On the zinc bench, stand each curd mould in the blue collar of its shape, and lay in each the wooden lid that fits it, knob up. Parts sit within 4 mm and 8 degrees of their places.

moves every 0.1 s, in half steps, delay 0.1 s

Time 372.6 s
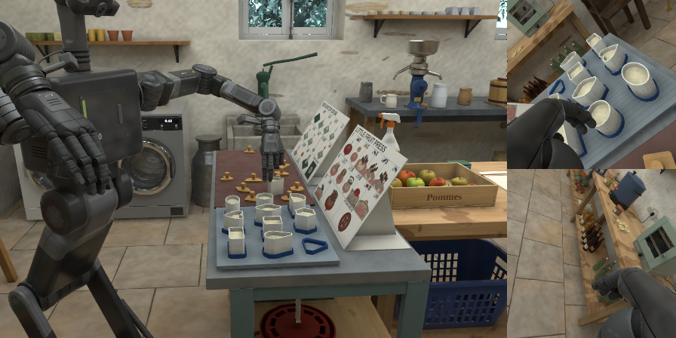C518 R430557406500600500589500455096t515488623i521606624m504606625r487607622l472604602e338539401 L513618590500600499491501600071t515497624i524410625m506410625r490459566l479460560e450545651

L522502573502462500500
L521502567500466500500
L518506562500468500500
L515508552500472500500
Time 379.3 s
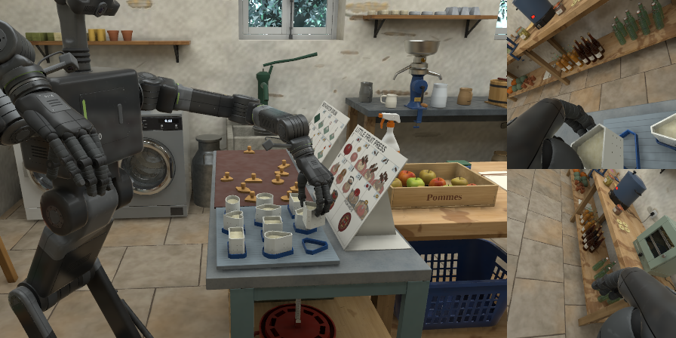C518 R431557405500600500589500455096t515488623i521606624m504606625r487607622l472604602e338539401 L541618507501600502443499582050t515487624i524421626m507421626r490458556l478458551e493567598

L504544483
L499534496
L499518502
L499506502
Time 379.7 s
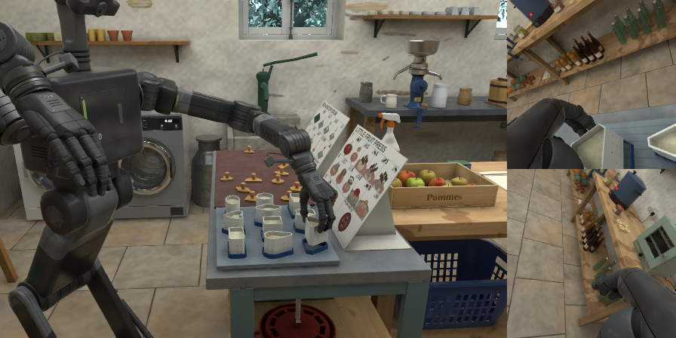C518 R431557406500600500589500455096t515488623i521606624m504606625r487607622l472604602e338539401 L541626505501600501443500582050t515487624i524421626m507421626r490458556l478458551e493571595

hold
hold
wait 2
L498498507
hold
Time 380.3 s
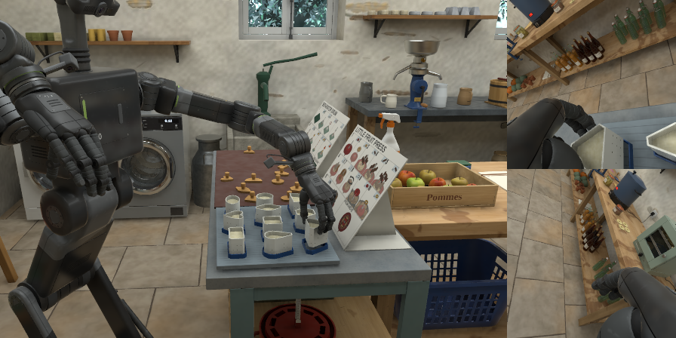C518 R431557405500600500589500455096t515488623i521606624m504606625r487607622l472604602e338539401 L541626505501600501443500582050t515487624i524421626m507421626r490458556l478458551e493571595

hold
L499496502
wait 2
L499498504
L500498506
L500500506
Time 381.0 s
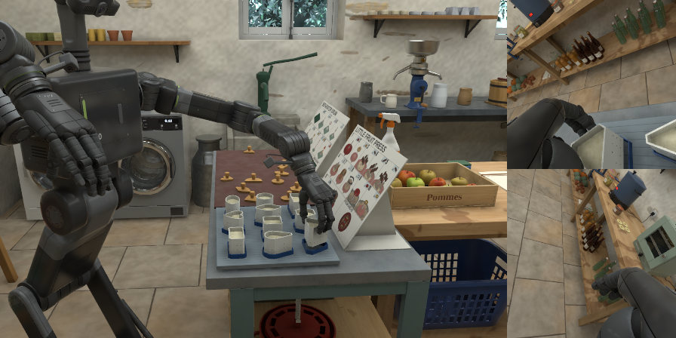C518 R431557406500600500589500455096t515488623i521606624m504606625r487607622l472604602e338539401 L541626505501600501443500582050t515487624i524421626m507421626r490458556l478458551e493571596

L500502506
L499508504
L499514504
L499516502
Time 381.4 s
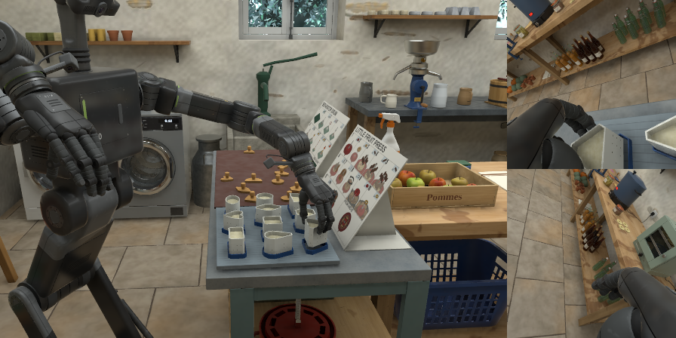C518 R431557406500600500589500455096t515488623i521606624m504606625r487607622l472604602e338539401 L541628506501600501443500582050t515487624i524421626m507421626r490458556l478458551e492572596

L499516502
L498512500500500500500i500510499m499511497r500499499
L498510500
hold
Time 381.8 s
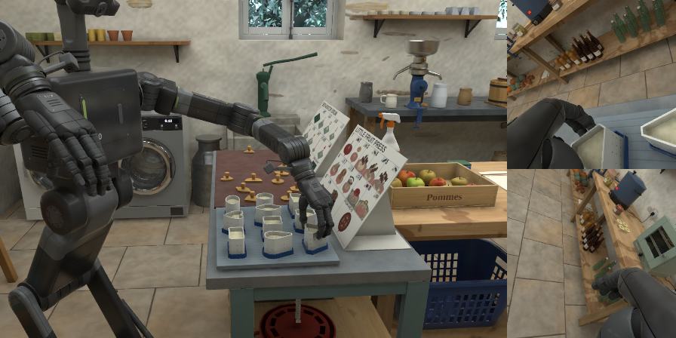C518 R431557406500600500589500455096t515488623i521606624m504606625r487607622l472604602e338539401 L541631506501600501443500582050t515487624i524421626m506421626r490457556l478458551e492573595

L499500502
hold
hold
L499498502t500490499i500505499m500505499
Lt499500500i500501500m500501500
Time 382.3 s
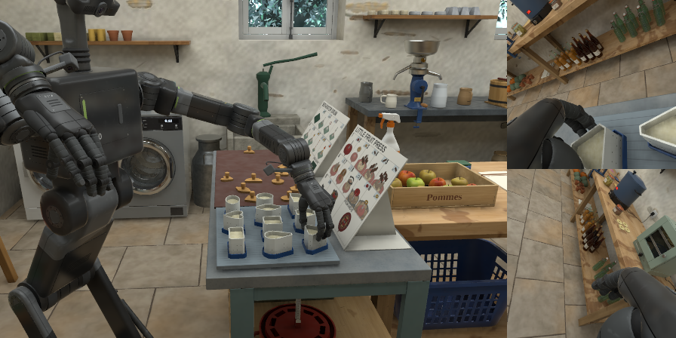C518 R431557406500600500589500455096t515488623i521606624m504606625r487607622l472604602e338539401 L541631506501600501443500582051t515487624i525421626m506421626r490457556l478458550e492573595

Lt500501500i500499500m500499500
Lt500501500i500498500m500498500
Lt500501500i500497500m500498500
Lt500502500i500497500m500497500
Lt500503500i500497500
Lt500501500m500498500r500501502l500501501
L500488502t500502500i499496500m500496500r500501504l500501503
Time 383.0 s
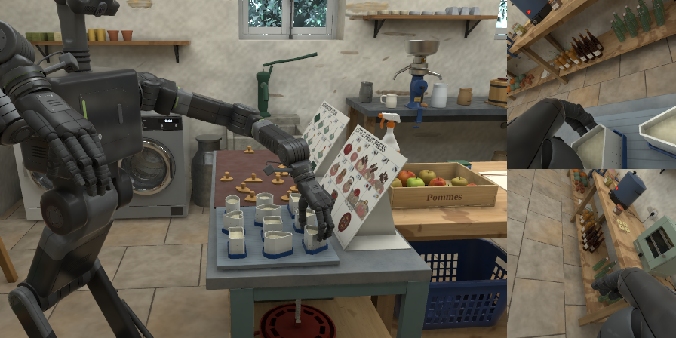C518 R431557406500600500589500455096t515488623i521606624m504606625r487607622l472604602e338539401 L541631506501600501443500582060t515491625i525416626m506417626r490458557l478459551e492573596

L500468502i499497500r500503504l501502506e507478502
L499444513500502500500r500501505l500501504e506470515
L496428534500504500500e501466535
L493432564500506500500t500494500i500505500m500506500r500500506l501501504
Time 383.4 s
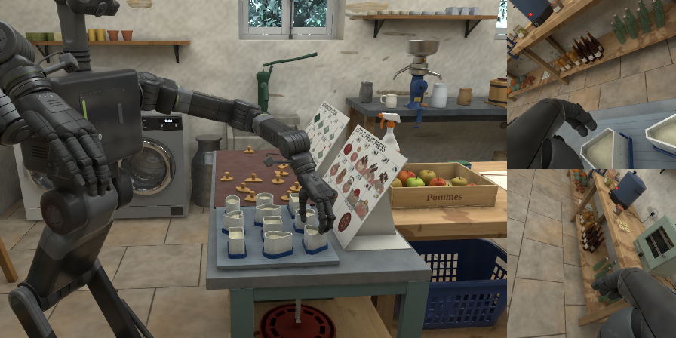C518 R431558405500600500589500455096t515488623i521606624m504606625r487607622l472604602e338539401 L541622509501600501444500583064t515493625i524414626m506414626r490459562l478460556e493568599

L490448591500510500500t500489500i500510500m500512500l501501504
L489468610500514502500t500489500i500511500m500512500
L488482616499514502500t500490500i500511500m500506500
L488492616499514502500t500497500i500506500m500505500
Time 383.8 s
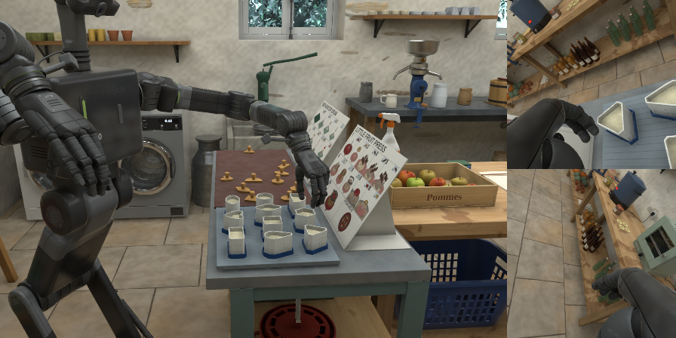C518 R431557406500600500589500455096t515488623i521606624m504606625r487607622l472604602e338539401 L539614529501600501451500587040t515481625i524426626m506426626r490460566l479461560e486564616

L488498616500514500500t500497500
L488498615500514500500t500498499i500503499m500503499r500500499
L488498616500514502500t501492498i500505499m500505498r500500498l500500498
L488500616500514502500t500499500i500501500m500501500r500500499l501500500
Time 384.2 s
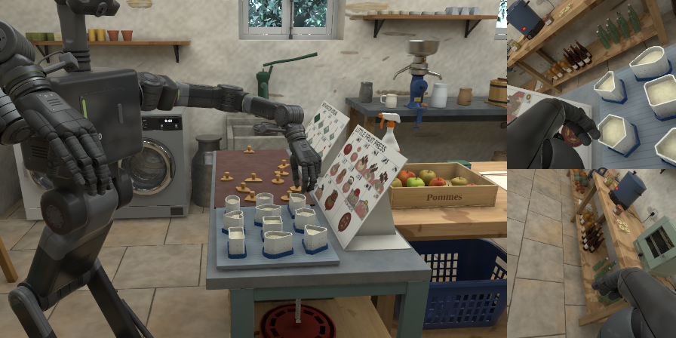C518 R430557406500600500589500455096t515488623i521606624m504606625r487607622l472604602e338539401 L536614552501600500460500591031t515476624i524431625m506430625r490460566l479461559e476560632

L490500616500514502500i500498501r500500501
L490502616500514502500m500498501r500500501l500500501
L490506616500514502500i500499500
L488518608500514500500
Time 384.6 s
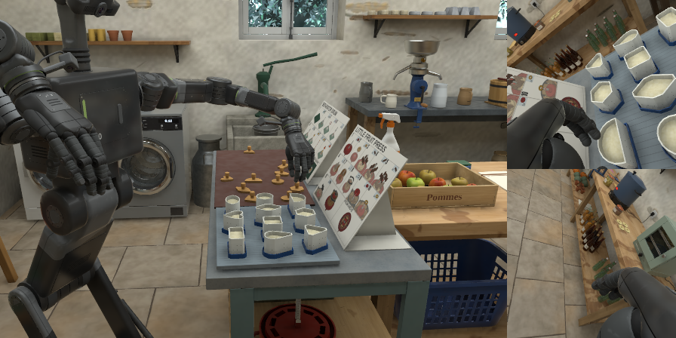C518 R430557406500600500589500455096t515488623i521606624m504606625r487607622l472604602e338539401 L534615576501600500469500595033t515477624i524429626m506430626r490460566l479461560e466554642

L490530599500512500500
L493542578500510500500
L495550553
L497552528500504502500
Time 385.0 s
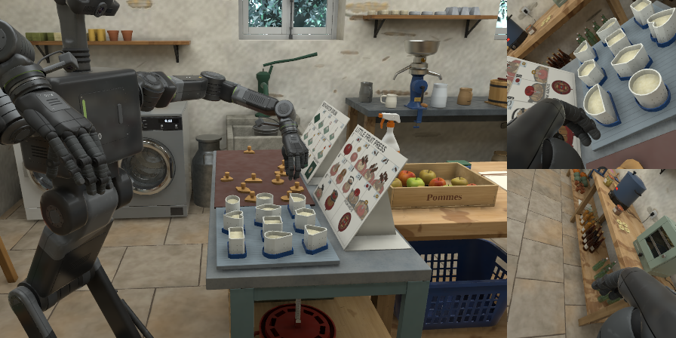C518 R430557406500600500589500455096t515488623i521606624m504606625r487607622l472604602e338539401 L532624594501600499475501597033t515477624i524430625m506429626r490460566l478461560e461552645

L499544511
L502530500
hold
hold
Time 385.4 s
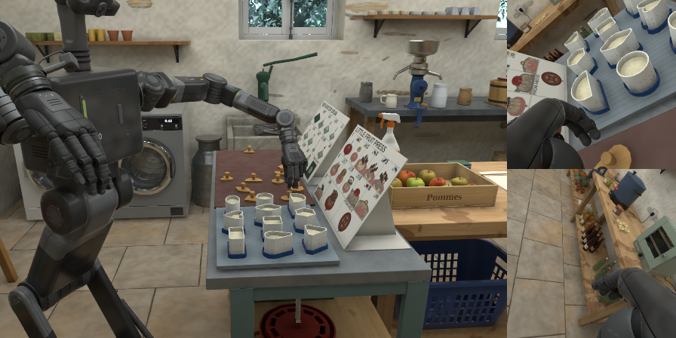C518 R430557406500600500589500455096t515488623i521606624m504606625r487607622l472604602e338539401 L532630594500600500476500597033t515477624i524430625m506429626r490460566l478461560e463554644

hold
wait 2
L499498496
L501498496
hold
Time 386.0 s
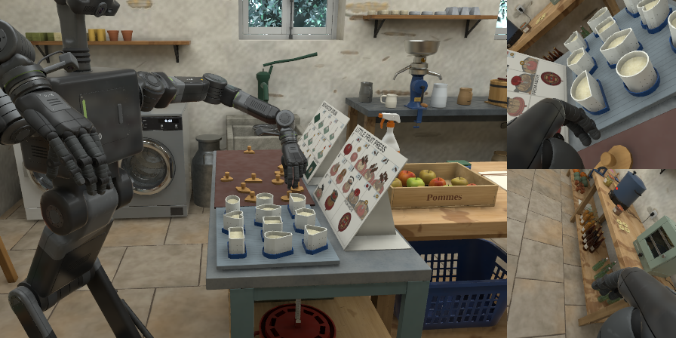C518 R430557406500600500589500455096t515488623i521606624m504606625r487607622l472604602e338539401 L532629594500600500476500597033t515477624i524430625m506429626r490460566l478461560e463554644

hold
L500500498
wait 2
L500504500
L499512502
L499520504
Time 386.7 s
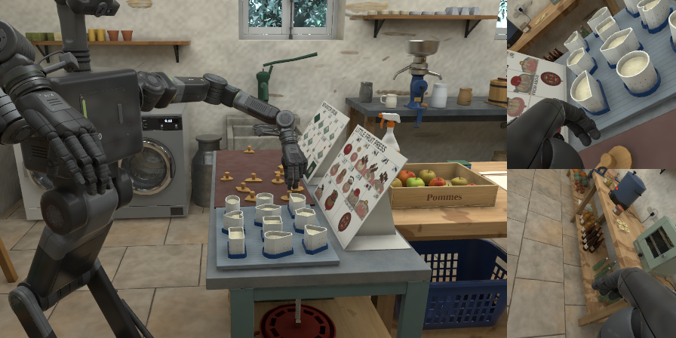C518 R430557406500600500589500455096t515488623i521606624m504606625r487607622l472604602e338539401 L532631594500600500476500597033t515477624i524430625m506429626r490460566l478461560e463555644

L499524502t500497500i500503500m500503500
L500524500t500491500i500509500m500509500
L500522500t500488500i500512500m500513500
L500516500t500493500i500506500m500506500
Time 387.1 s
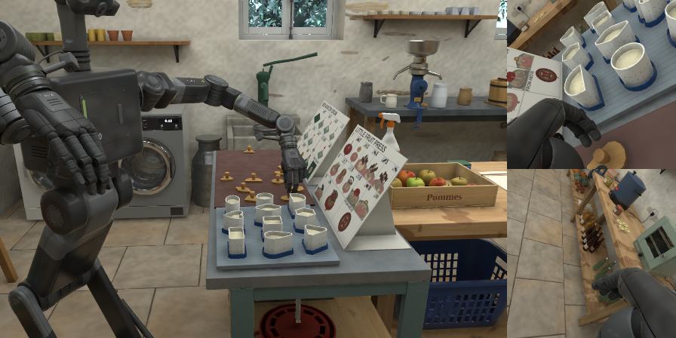C518 R430557406500600500589500455096t515488623i521606624m504606625r487607622l472604602e338539401 L532635595500600500476500597022t515472625i524435626m506435626r490460566l478461560e464557643

L500512498t501495499i499503499m500503499r500500499l501500499
L500506498t501490497i499504498m500504497r500500497l501500498
Lt501486496i499507498m499507497l501500497
Lr500500497
